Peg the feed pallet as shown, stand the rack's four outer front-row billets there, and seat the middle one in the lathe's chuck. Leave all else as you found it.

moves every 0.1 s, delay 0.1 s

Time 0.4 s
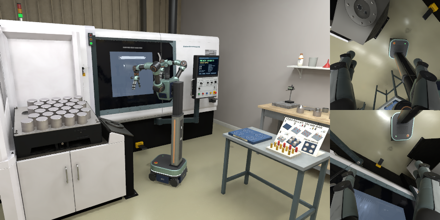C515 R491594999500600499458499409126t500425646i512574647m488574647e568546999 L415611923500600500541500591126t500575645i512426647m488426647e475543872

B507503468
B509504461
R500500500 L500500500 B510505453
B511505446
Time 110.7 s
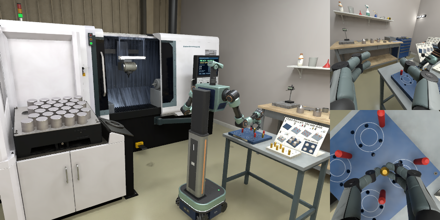C515 R763712848507592538599500484011t500483645i512510646m488512646e696674780 L693655925600500502502501400066t500542645i512459647m488459647e564671890

R501499499496500499500
R502500499495500499500
R502502499496500498500
R501503499497500498500
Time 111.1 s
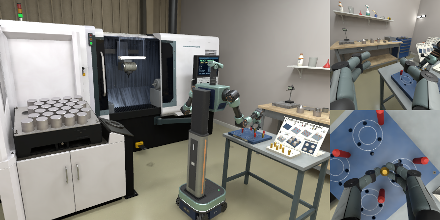C515 R763712848507594534599498484011t500483645i512510646m488512646e696673782 L693655925600500502502501400066t500542645i512459647m488459647e564671890

R500503499
R500504499
R500504499500500500500
R499505499
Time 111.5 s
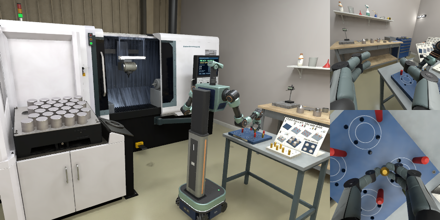C515 R764714847509595531599496484011t500483645i512510646m488512646e695673783 L693655925600500502502501400066t500542645i512459647m488459647e564671890

R499505499
R500505499
R500505499
R500504498
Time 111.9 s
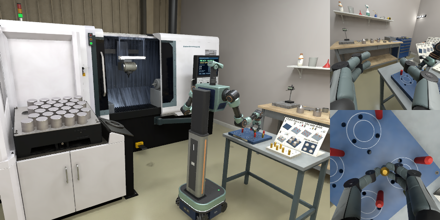C515 R764717848509595531599496484011t500483645i512510646m488512646e695673783 L693656925600500502502501400066t500542645i512459647m488459647e564671890

R500504498
R500503499
hold
hold
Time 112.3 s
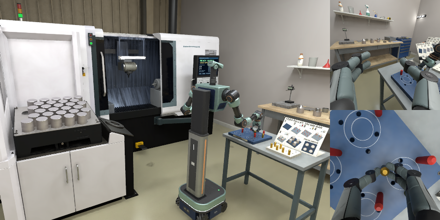C515 R764719847509595531599496484011t500483644i512510646m488512646e695673783 L693655925600500502502501400066t500542645i512459647m488459647e564671890

hold
R500501499t500503499i500496498m500498499
Rt500501500i500500501m500500501
Rt500499500i500502500m500502500
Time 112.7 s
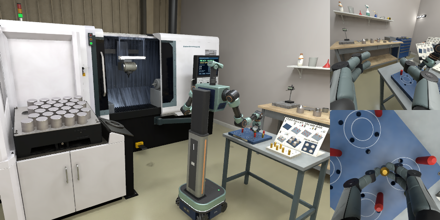C515 R764719848509595531599496484011t500482645i512510646m488511646e695673783 L693655925600500502502501400066t500542645i512459647m488459647e564671890

Rt500498500i500503500m500503500
Rt500496500i500504500m500504500
Rt500491500i500513500m500511500
Rt500487500i500514500m500513500
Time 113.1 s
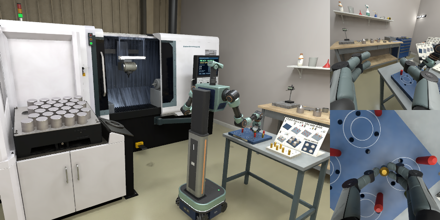C515 R764719847509595531599496484018t500479645i512514646m488515646e695673783 L693656925600500502502501400066t500542645i512459647m488459647e564671890

Rt500491500
Rt500498500i500506500
Rt500502500
hold
hold
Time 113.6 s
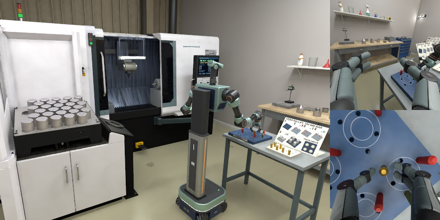C515 R764719847509595531599496484039t500471645i512526646m488527646e695673783 L693655925600500502502501400066t500542645i512459647m488459647e564671890

R499492499
R499479499
R500469495500503500500
R503465486501508500500
R506472471501515499500
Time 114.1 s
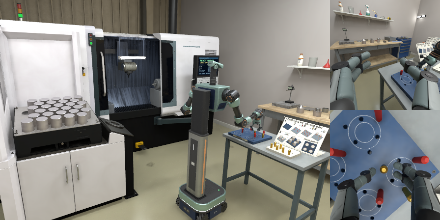C515 R764712847509595531598496483039t500471645i512527646m488527646e696673783 L693655925600500502502501400066t500542645i512459647m488459647e564671890

R509485454502523498500
R510496443502528498500
R511499438503531498500
R512499441503530499500
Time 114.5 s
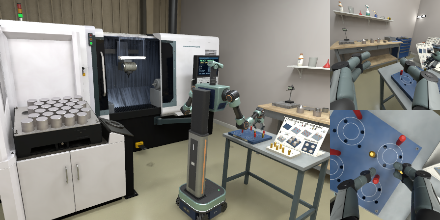C515 R768705830521594529589494455039t500471645i512527646m488527646e696675768 L693656925600500501501501400066t500542645i512459647m488459647e564671890

R514500443503530499500
R515499443502531498500
R514500444502530498500
R513500443503530498500
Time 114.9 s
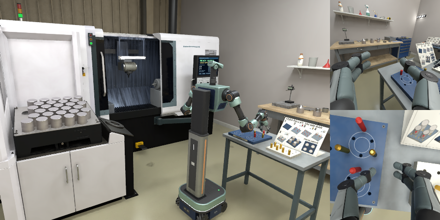C515 R773705806533592521562495421039t500471645i512527646m488527646e697672743 L693655925600500501501501400066t500542645i512459647m488459647e564671890

R513499443503531498500
R512498444502531498500
R511498446502529498500
R510504452502526498500
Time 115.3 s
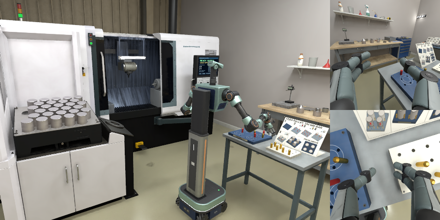C515 R778705783542591507524497403039t500471645i512527646m488527646e700661722 L693655925600500501501501400066t500542645i512459647m488459647e564671890

R508515464502520499500
R505524478501513499500
R501528491500506499500
R499527498
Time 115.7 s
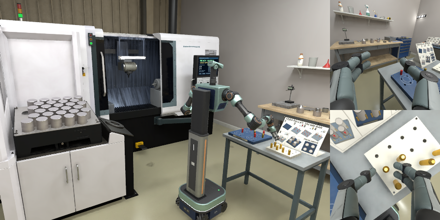C515 R782710768544590497495500400039t500471645i512527646m488527646e700654714 L693655925600500501501501400066t500542645i512459647m488459647e564671890

R498521501
R498513500
R499505500
hold
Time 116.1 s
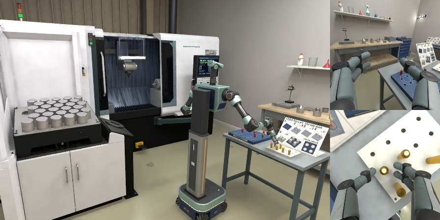C515 R782720767544590496493499400039t500471645i512527646m488527646e696660718 L693655925600500502502501400066t500542645i512459647m488459647e564671890

hold
R499499500
hold
hold
R499499501
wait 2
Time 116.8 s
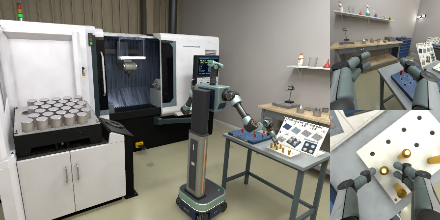C515 R782720767545589496493499400039t500471645i512527646m488527646e696661719 L693655925600500502502501400066t500542645i512459647m488459647e564671890

hold
Rt500504500i500495500m500496500
hold
Rt500504500m500496500
Rt500504500i500495500m500496500
Rt500504500i500495500m500496500
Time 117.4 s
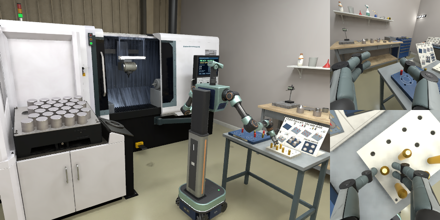C515 R782720768545589496493499400031t500475645i512522646m488524646e696661719 L693655925600500502502501400066t500542645i512459647m488459647e564671890

Rt500504500m500496500
Rt500504500i500495500m500496500
Rt500504500i500495500m500496500
Rt500504500m500496500
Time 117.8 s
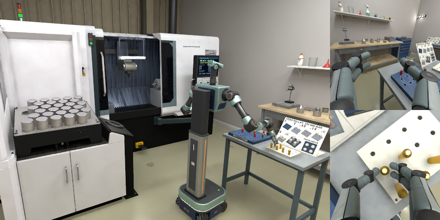C515 R782720768545589496493499400022t500479645i512517646m488519646e696661719 L693655925600500502502501400066t500542645i512459647m488459647e564671890

Rt500504500i500495500m500496500
Rt500499500i500495500m500496500
Ri500499500m500496500
Ri500501499m500496500
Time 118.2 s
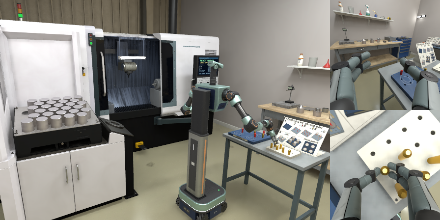C515 R782720768545589496493499400015t500482645i512513647m488515646e696661719 L693655925600500502502501400066t500542645i512459647m488459647e564671890

Rm500496500
Ri500498500m500499500
Rt500504499i500495499m500498499
hold
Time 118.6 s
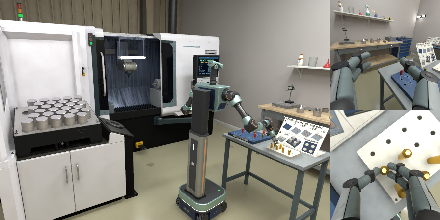C515 R782720767545589496493499400015t500480645i512513646m488512647e696661719 L693655925600500502502501400066t500542645i512459647m488459647e564671890

hold
R499494500t500504499m500498499
R499485499t500505499i500496499m500497499
R499474499
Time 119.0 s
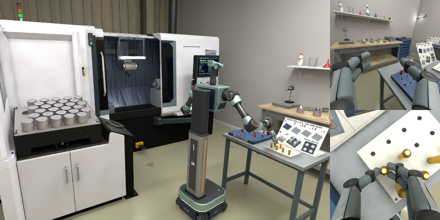C515 R782719768544589496493499400013t500482645i512512646m488511646e696660719 L694655925600500502502501400066t500542645i512459647m488459647e564671890

R499464499t500506498i500494498m500496498
R497458505500496500500
R494453515500490501500t500507497i500493497m500495498
R490461528500483501500i500493497m500496499
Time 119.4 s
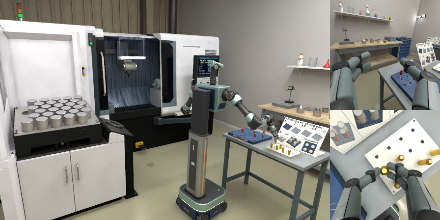C515 R781705769545589498497499400012t500482645i512512647m488511646e701652713 L694655925600500502502501400066t500542645i512459647m488459647e564671890

R487478539499476501500t500507497i500492497
R485492547499471501500
R485499548499470501500
R485500548499469500500
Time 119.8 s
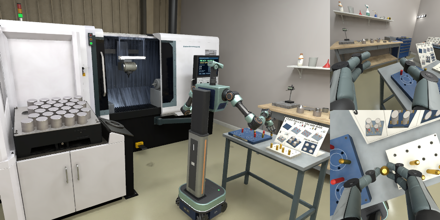C515 R777697785541590512530498405011t500482645i512511646m488510646e703654717 L693655925600500502502501400066t500542645i512459647m488459647e564671890

R484499549499469500500
R484498549500469501500
R485499549500470501500
R486499549499470500500
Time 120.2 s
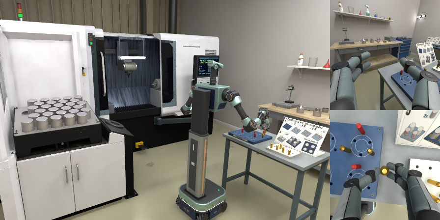C515 R771697806532591527568498427011t500482645i512511646m488510646e700667733 L693655925600500502502501400066t500542645i512459647m488459647e564671890

R486499548499469500500
R486498549499469501500
R485498549499469501500
R485497549499469500500
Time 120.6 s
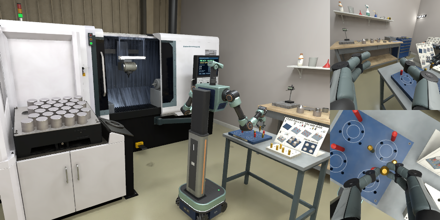C515 R766697827517592536592498462011t500482645i512511646m488510646e699673755 L693655925600500502502501400066t500542645i512459647m488459647e564671890

R485497548499470500500
R485497549499469501500
R485499548499469501500
R487504544500472500500
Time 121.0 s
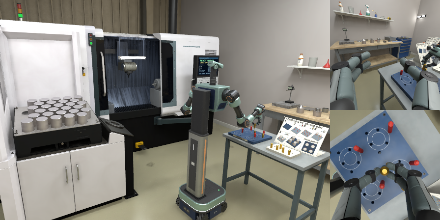C515 R760697847499592538600499504011t500482645i512511646m488510646e700672778 L693655925600500502502501400066t500542645i512459647m488459647e564671890

R488511539500475500500
R491520526500482500500
R494529513500491500500
R497530502
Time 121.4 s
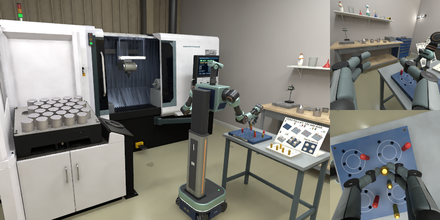C515 R755703862487592536594500535011t500483645i512511646m488510646e701667793 L693656926600500502502501400066t500542645i512459647m488459647e564671890

R499524498500500500500
R500513498
hold
hold
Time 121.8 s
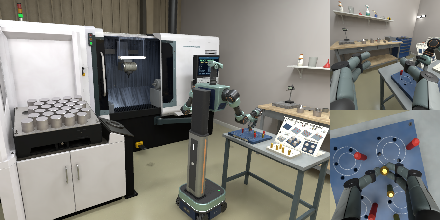C515 R755712862486593535593500536011t500483645i512511646m488510646e700667794 L693655925600500502502501400066t500542645i512459647m488459647e564671890

hold
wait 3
R500499498
hold
R500498498
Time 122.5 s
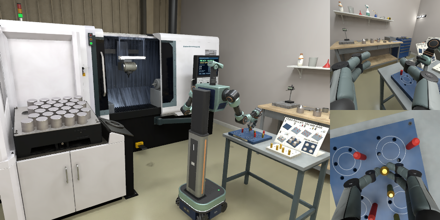C515 R755712862487593536593500536011t500483645i512511646m488510646e700667793 L693656925600500502502501400066t500542645i512459647m488459647e564671890

hold
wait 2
R500499499499500498500
R500500500498500496500
R499501500498500496500
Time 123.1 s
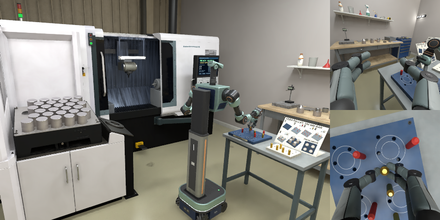C515 R756712862488593535593499536011t500483645i512511646m488510646e699667793 L693655925600500502502501400066t500542645i512459647m488459647e564671890

R499502500
R500503500499500499500
R500504500
R500504499
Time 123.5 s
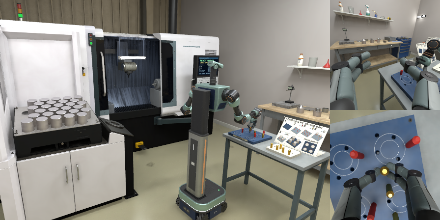C515 R756714862491594533593496536011t500483645i512511646m488510646e698668794 L693655925600500502502501400066t500542645i512459647m488459647e564671890

R499505498
R499505498
R499504499
R500504499
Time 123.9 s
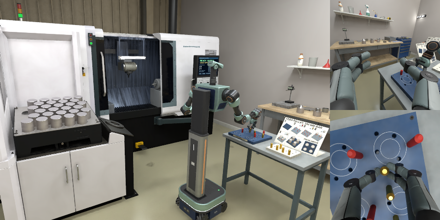C515 R756717862491594533593496536011t500483645i512511646m488510646e698668794 L693655925600500502502501400066t500542645i512459647m488459647e564671890

R500504499
R500504499t500507498i500492497m500497500
R500504499
hold
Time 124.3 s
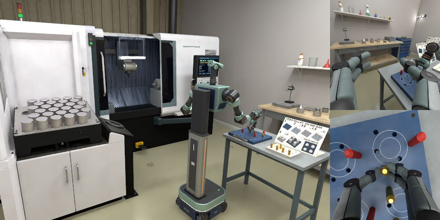C515 R756719862491594533593496536011t500483645i512511646m488510646e698668794 L693655925600500502502501400066t500542645i512459647m488459647e564671890

hold
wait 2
Rt500504499i500496499m500499500
Rt500501500i500500501m500500501
Rt500498500i500502500m500502500
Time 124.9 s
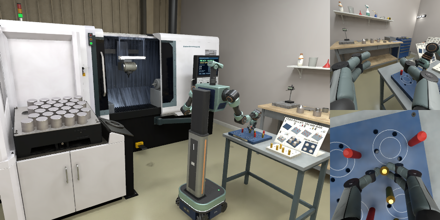C515 R756719862491594533593496536012t500482645i512511647m488510647e698668794 L693655925600500502502501400066t500542645i512459647m488459647e564671890

Rt500497500i500503500m500503500
R500501499t500496499i500504499m500504499
Rt500492500i500511500m500512500
R499499499t500490500i500513500m500514500
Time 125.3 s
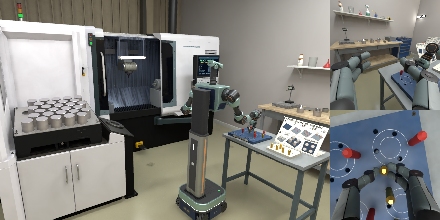C515 R756720862491594533593496536019t500478645i512515646m488514647e698668794 L693656925600500502502501400066t500542645i512459647m488459647e564671890

Rt500494500m500512500
Rt500498500
hold
hold
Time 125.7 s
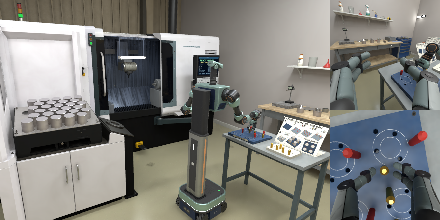C515 R756719862491594533593496536038t500471645i512527647m488527647e698668794 L693655925600500502502501400066t500542645i512459647m488459647e564671890

hold
R500492499
R500479499
R501468492
R504467479
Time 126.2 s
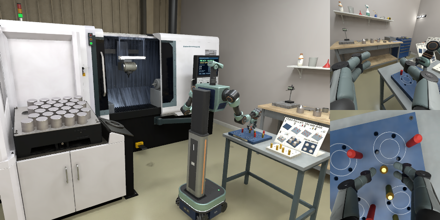C515 R756714862491594533593496536038t500471645i512527647m488527647e698668794 L693655925600500502502501400066t500542645i512459647m488459647e564671890

R509474461501500501500
R514487444
R516497433502500502500
R516501429
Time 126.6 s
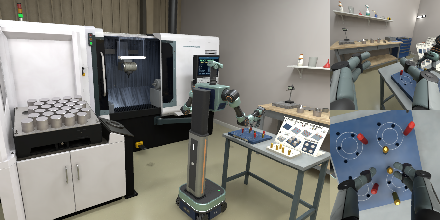C515 R760706845491594534593496536038t500471645i512527647m488527647e701670784 L693656925600500501501501400066t500542645i512459647m488459647e564671890

R516500427502500501500
R515499428
R516498428501500502500
R516500431502499502500
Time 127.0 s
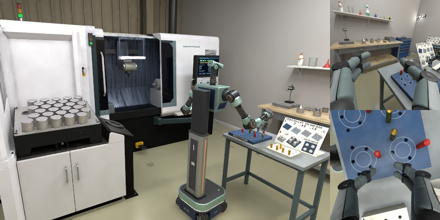C515 R767706816490593536593497536038t500471645i512527647m488527647e707669755 L693655925600500501501501400066t500542645i512459647m488459647e564671890

R518500430
R518499431502500501500
R518497431
R519497430501500502500
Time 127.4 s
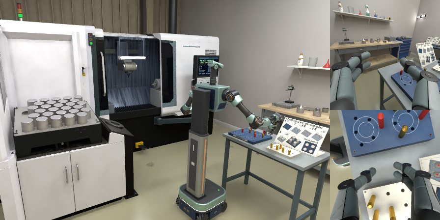C515 R774706787488592538593498536038t500471645i512527647m488527647e711657729 L694655925600500501501501400066t500542645i512459647m488459647e564671890

R518498430501500502500
R517499430502500501500
R516499431
R516499430501500501500
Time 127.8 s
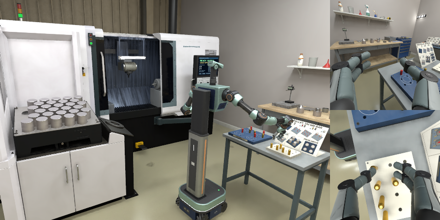C515 R782706758486590540593499536038t500471645i512527647m488527647e713643716 L694655925600500501501501400066t500542645i512459647m488459647e564671890

R514504440501500501500
R511513452
R506522470
R501528488
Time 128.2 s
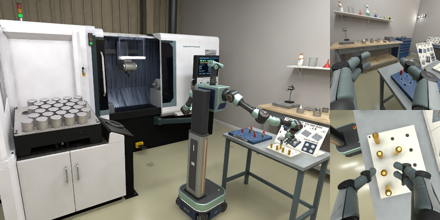C515 R788709735485589542593499536038t500471645i512527647m488527647e718639717 L694655925600500502502501400066t500542645i512459647m488459647e564671890

R499529498499500500500
R498524501
R499516501
hold
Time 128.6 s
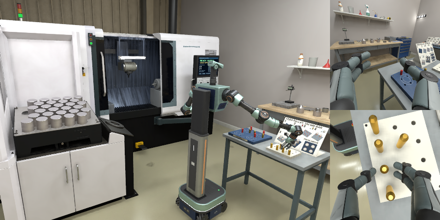C515 R788720734485589542593499535038t500471645i512527647m488527647e722642726 L694655925600500502502501400066t500542645i512459647m488459647e564671890

hold
R498499500
hold
hold
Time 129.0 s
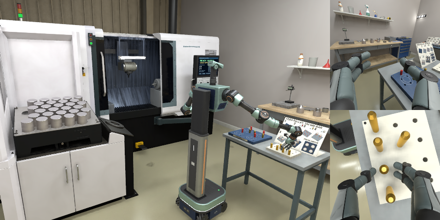C515 R788721734485590542593499536038t500471645i512527647m488527647e723642728 L694655925600500502502501400066t500542645i512459647m488459647e564671890

R498497501500500501500
R496496502
hold
hold
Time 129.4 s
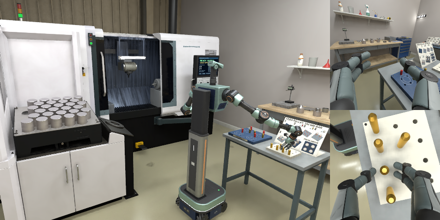C515 R787720734484590541593500536038t500471645i512527647m488527647e723642728 L694656925600500502502501400066t500542645i512459647m488459647e564671890

R498498501
hold
hold
hold
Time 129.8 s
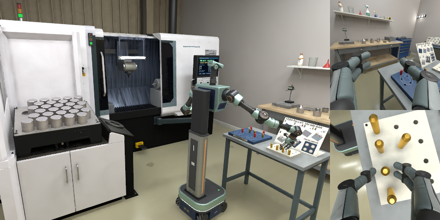C515 R787720734484590541593500536038t500471645i512527647m488527647e722643727 L694655925600500502502501400066t500542645i512459647m488459647e564671890

hold
hold
R498498501
hold
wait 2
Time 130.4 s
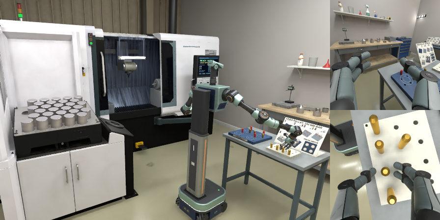C515 R787720734484590541593500536038t500471645i512527647m488527647e722643726 L694655925600500502502501400066t500542645i512459647m488459647e564671890

R498499500t500504500i500495500m500495500
hold
Rt500504500i500495500m500495500
Rt500504500i500495500m500495500
Rt500504500i500495500m500495500
